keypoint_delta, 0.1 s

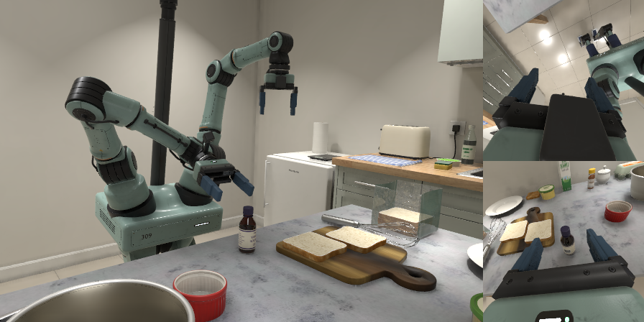R -12 212 844, 57 34 -74, -79 0 -61, 86. L 122 21 1210, 0 100 0, -100 0 -8, 94. Camera 341, 0 16 99, 100 -3 0

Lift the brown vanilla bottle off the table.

R499539495502478492509479498 L500500500511500559489500441
